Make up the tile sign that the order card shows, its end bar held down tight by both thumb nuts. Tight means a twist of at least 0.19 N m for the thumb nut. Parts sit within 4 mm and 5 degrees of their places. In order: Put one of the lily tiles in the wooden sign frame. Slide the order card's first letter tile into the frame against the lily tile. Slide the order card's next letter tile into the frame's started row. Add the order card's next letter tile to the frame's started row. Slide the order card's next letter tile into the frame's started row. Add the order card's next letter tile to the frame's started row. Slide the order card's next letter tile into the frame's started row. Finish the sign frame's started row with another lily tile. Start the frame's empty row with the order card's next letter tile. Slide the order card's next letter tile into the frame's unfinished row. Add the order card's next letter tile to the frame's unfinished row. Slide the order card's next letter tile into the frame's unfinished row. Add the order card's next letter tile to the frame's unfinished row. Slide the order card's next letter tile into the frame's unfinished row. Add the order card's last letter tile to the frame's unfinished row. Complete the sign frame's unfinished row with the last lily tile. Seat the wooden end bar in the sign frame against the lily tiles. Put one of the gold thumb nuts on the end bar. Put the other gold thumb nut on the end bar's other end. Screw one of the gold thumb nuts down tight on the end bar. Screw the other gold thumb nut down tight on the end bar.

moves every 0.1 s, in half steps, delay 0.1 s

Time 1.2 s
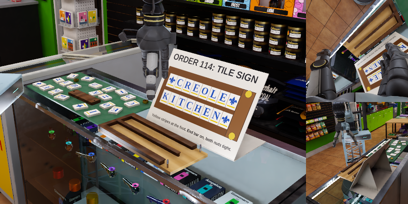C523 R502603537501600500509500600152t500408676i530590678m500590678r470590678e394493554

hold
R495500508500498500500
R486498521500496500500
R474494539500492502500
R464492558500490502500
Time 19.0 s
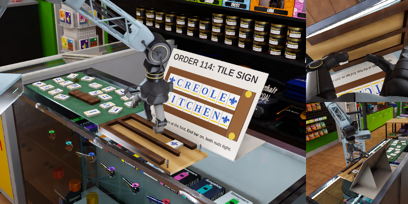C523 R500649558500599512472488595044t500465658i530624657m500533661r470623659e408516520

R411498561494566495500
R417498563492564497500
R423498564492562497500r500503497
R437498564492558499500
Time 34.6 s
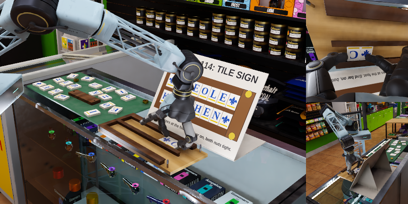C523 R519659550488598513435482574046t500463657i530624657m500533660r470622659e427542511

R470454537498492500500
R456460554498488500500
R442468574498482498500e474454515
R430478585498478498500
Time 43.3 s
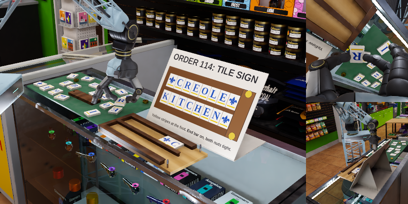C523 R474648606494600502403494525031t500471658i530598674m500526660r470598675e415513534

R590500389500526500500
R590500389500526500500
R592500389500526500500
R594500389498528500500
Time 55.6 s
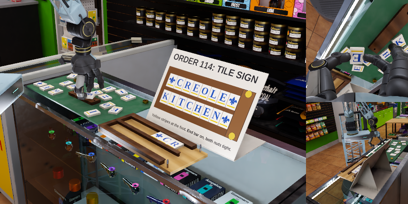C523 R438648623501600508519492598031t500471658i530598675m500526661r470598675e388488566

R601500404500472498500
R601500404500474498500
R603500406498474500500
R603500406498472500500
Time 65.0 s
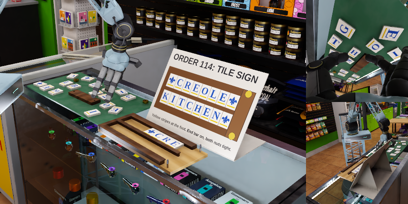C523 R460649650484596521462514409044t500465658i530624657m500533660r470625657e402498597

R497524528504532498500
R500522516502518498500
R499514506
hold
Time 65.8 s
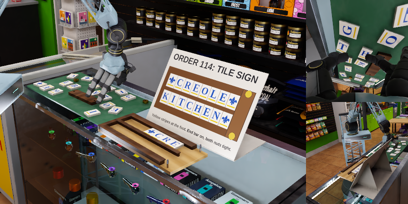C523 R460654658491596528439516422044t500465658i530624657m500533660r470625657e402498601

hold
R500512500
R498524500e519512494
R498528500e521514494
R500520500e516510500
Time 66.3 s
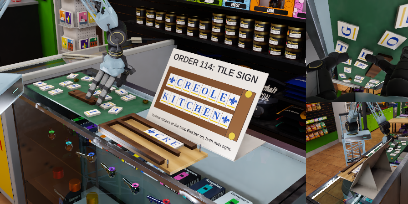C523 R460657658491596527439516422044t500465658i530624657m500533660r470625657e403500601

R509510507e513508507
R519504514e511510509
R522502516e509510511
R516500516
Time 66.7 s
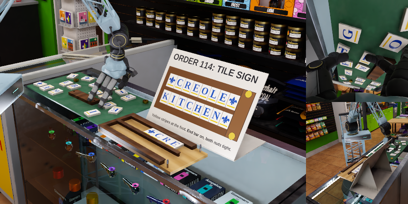C523 R462659659491596527439516422044t500465658i530625657m500533660r470625657e407502601

R509500511
hold
hold
hold
R499498494500496500500
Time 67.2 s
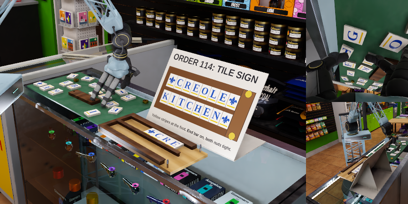C523 R464659661491596527439516422044t500465658i530625657m500533660r470625657e408503603

R499498490496490500500
R498498484494476497500
R496500479490460495500
R495500469488444495500
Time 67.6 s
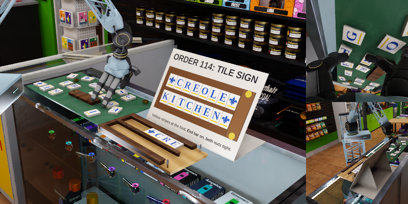C523 R464658660489596525445515418044t500465658i530625657m500533660r470625657e407503603

R494498465487434493500
R494498461487428491500
R492498461489424487500
R492498459489424487500
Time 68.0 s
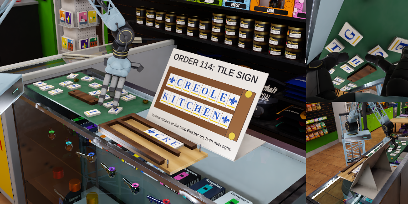C523 R462658651487599509493509401044t500465658i530625657m500533660r470625657e406502603

R490498459492428485500
R490498463494434485500
R492498467495442487500
R495498473497454490500
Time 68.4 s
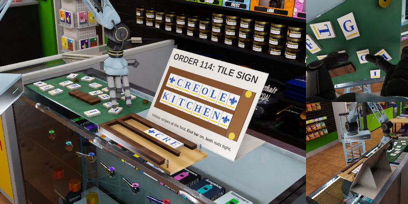C523 R461658644494600501538503407044t500465658i530625657m500533660r470625657e403500602

R496500479499464492500
R497498488499476494500
R497498492498488498500
R498500496500496498500
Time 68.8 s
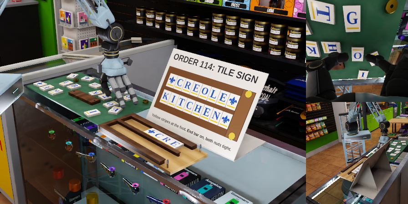C523 R460658640500600499561499421044t500465658i530625657m500533660r470625657e401498600

hold
R500500500500500500500
hold
hold
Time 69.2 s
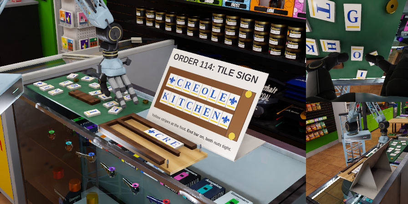C523 R460658639501600499563498422044t500465658i530625657m500533660r470625657e400497599

hold
hold
R500516500
R500532498500502500500
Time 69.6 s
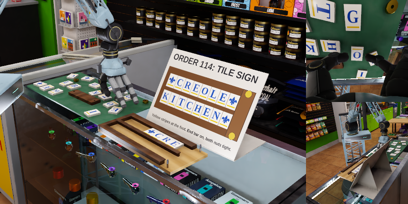C523 R460658640501600498563498422044t500465658i530625657m500533660r470625657e400498600

R500536498e526516505
R500524500
hold
hold
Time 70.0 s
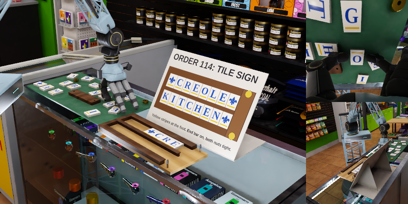C523 R460664639501600498562498422044t500465658i530625657m500533660r470625657e405500601

hold
R500500498t500505500m500496500
Rt500507500m500495500
Rm500495500
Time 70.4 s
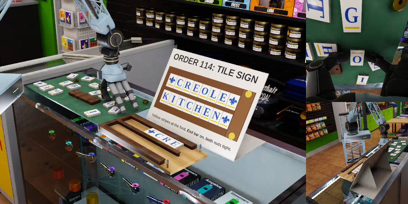C523 R460664639501600498562498422041t500467658i530625657m500531660r470625657e405500601

Rt500504500m500495500
Rt500503500m500495500
Rt500498500m500499500
Rt500500499i500497502m500497499r500498502
Ri500493506m500497498r500495504
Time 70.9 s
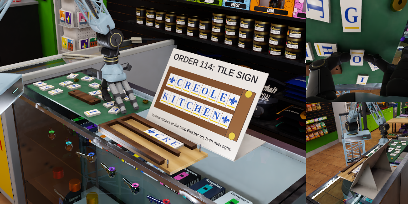C523 R460664639501600498562498422032t500471658i530625657m500527660r470624657e405500601

Rt500502499i500493506m500496498r500494505
Ri500494505m500496499r500494505
Ri500492506r500492506
Ri500492506
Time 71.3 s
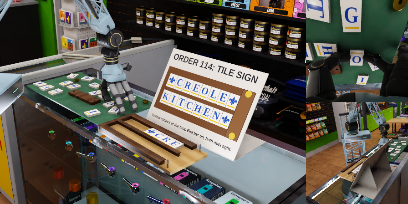C523 R460664639501600498562498422032t500471658i530616664m500526660r470617664e405501601

Ri500493505
R500498500t500503499i500495503r500496503
R500486500i500495503m500495498r500494504
R500470498t500504498i500494503m500494498r500493504
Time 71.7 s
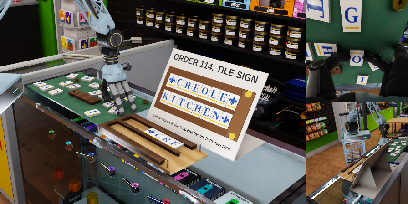C523 R460664639501600498562498422032t500471658i530609669m500526660r470611668e405500601

R497456490500494500500i500493504
R497452475500486500500i500493504r500494503
R495454451500472500500i500494503r500494503
R493460431500458500500r500493503
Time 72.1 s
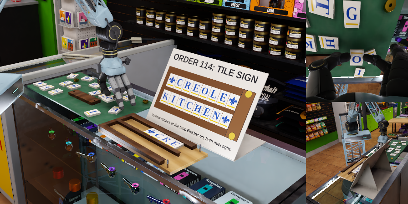C523 R460654635502600499570498428032t500471658i530600674m500526660r470602673e398495595

R495468413500446500500
R498478403500440500500
R507486402500436500500
R513492403498436500500
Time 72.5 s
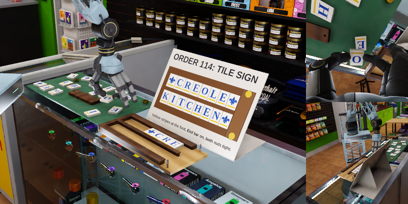C523 R459650619503600499590497456032t500471658i530598675m500526660r470597674e393491585

R518492405498436500500
R526496406500436500500
R536498407500436500500
R542500408500436500500e516512425
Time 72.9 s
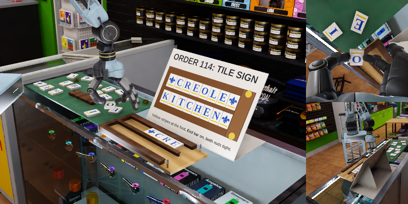C523 R463648600504600500600496501032t500471658i530598675m500526660r470597675e392490572

R550500411500432500500
R560500408500428498500
R570502409500426498500
R575502416500424498500
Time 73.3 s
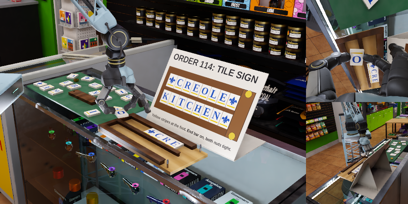C523 R474648581504600502588495547032t500471658i530598675m500526660r470597675e396494556

R581500418502424498500
R589500419502422498500
R593500422502420498500
R597500426502420498500e546576406
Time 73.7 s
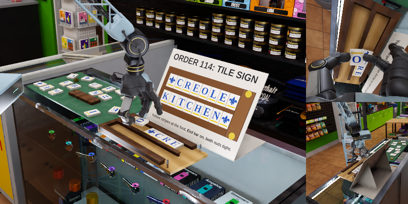C523 R491648564503600505551494586032t500471658i530598675m500526660r470597675e403503538

R598500428502420498500
R600502428500420498500
R602502431500420500500i500499500r500500501
R600504432502422500500
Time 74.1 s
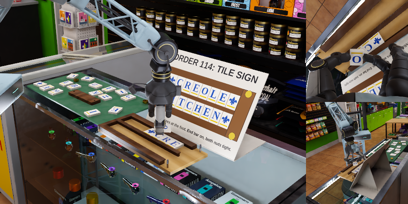C523 R511648549499600507496493600032t500471658i530598675m500526660r470597675e413519520

R593510436502426500500
R583518443500434498500r500499500
R567526457500446498500
R550530469500460498500
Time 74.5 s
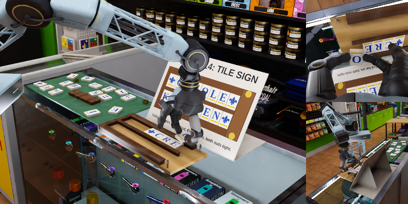C523 R528651536495600508449491586032t500471658i530597675m500526660r470597675e424538512

R530528479498474498500
R517520490498486498500
hold
hold
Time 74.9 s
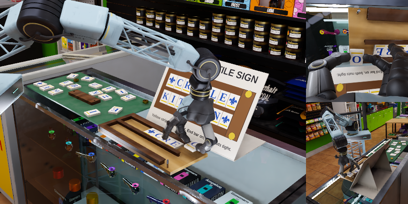C523 R534656532494600507435491576032t500471658i530597675m500526660r470597675e430548511

hold
hold
R500500500
R500500498500498500500
hold
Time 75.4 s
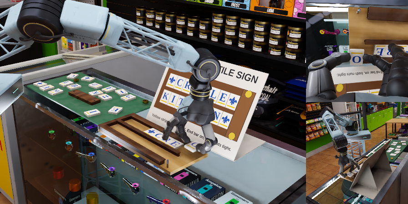C523 R534656532494600506436491576032t500471658i530597675m500526660r470597675e430548511

hold
hold
R493520493506500505500
R490540485511498509500t500503499i500502500r500502499e507546475
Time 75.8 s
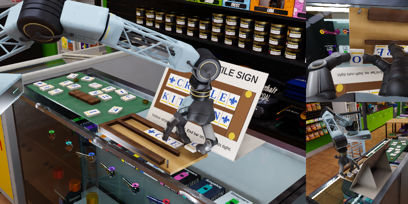C523 R534656532494600507435491575032t500471658i530597675m500526660r470597675e430548511

R492546485i500504499m500495498r500503499e509548475
R497532494i500504498r500505498e505528487
R493514507500500500500i500503498r500504498e502504498
R491512511t500502499i500502499r500504498
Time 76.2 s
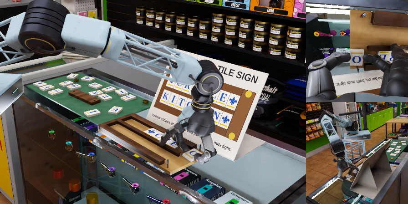C523 R532663530489599512435484574032t500471658i530603672m500526660r470601673e431556507

R486510517i500502499
R482508522r500503498
R486504519i500501500
hold
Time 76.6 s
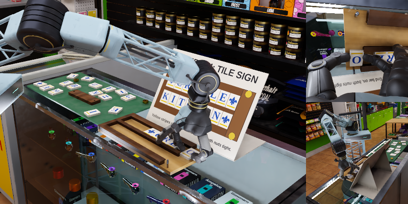C523 R530663533489599512435484574032t500470657i530607670m500525660r470605671e431554507

hold
Rt500503500i500499500m500496498r500502499
hold
R498504504500500500500t500501500i500499500m500498499r500501500
R495502506t500500499i500499501m500499500r500499501
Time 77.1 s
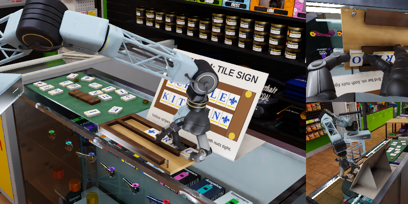C523 R530663533490599512435484574032t500470657i530608669m500526660r470607670e430553507

R491498509502500502500t500499500i500501500m500501500r500498501
R488496515t500499500i500500501
R484496522t500498500m500502500
R478498536m500502500
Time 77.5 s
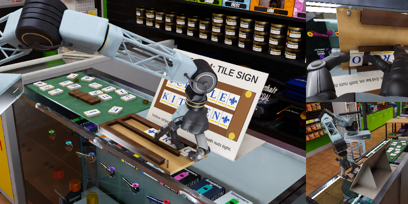C523 R528663535488599513435483574034t500469657i530609669m500526660r470605671e430553507

R469498547t500495500i500500499m500506500r500502499
R460498554t500495501i500508494r500510494
R461498548502500500500t500496501i500511492r500514491
R468500535t500497501i500513490r500514490
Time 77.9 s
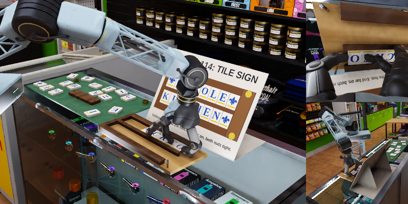C523 R521663545489599512435483574044t500464657i530612667m500532661r470611667e428547508

R482502520i500509493r500509492
Rt500500501i500506495r500505495
Rr500504496
R498502502i500501499r500505496
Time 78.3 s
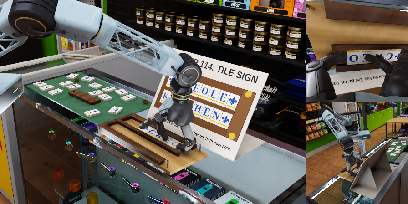C523 R518663548489599513435483574047t500462658i530624658m500532661r470619662e426544508

Rt500502500
R498500502t500503500r500505496
R500488502i500502498r500502498
R500472502t500503500
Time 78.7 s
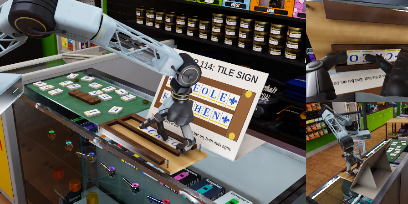C523 R518662548489599513435483574047t500462658i530623659m500532661r470625657e426544508

R493458509
R484454518r500502498
R470454535498500500500e477460510
R458458552
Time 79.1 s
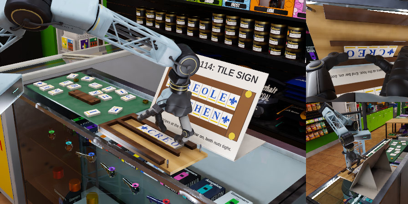C523 R516654551489599513435483574044t500465658i530623659m500532661r470623659e424540509

R442468572498498498500
R430478587498498498500
R419490600498498498500
R416496606498500500500
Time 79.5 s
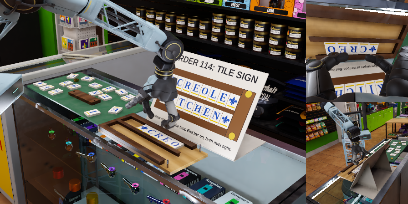C523 R502648569491599511434486574044t500465658i530623659m500532661r470623659e416526516

R414500607498498500500e483452544
R414498609498498498500e485456547
R412498609498498498500
R412498607498498498500
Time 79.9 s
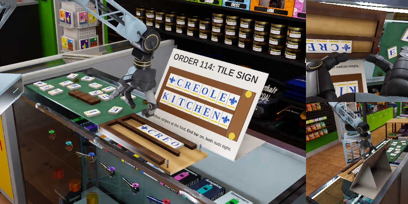C523 R487649588492599509433488574044t500465658i530623659m500532661r470623659e414518523

R414500607498498500500
R414500607498498500500
R414500607498500498500
R414498607498498498500
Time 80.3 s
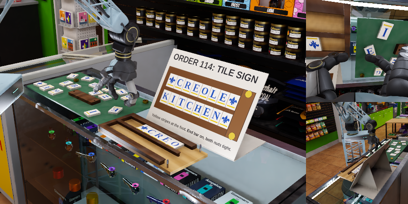C523 R470649610494600507432491573044t500465658i530623659m500532661r470623659e412510537

R414498609498498498500
R414500609498498498500e498480574
R414500607498498498500
R414498607498498498500
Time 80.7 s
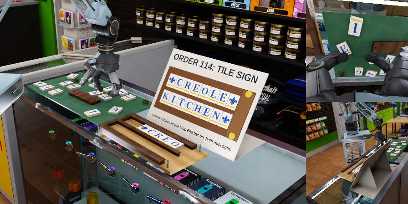C523 R452649632496600504432494573044t500465658i530623659m500532661r470623659e410503553

R416498608498498498500
R414500607498498498500
R416500606498498498500
R418500604498498498500e501500583
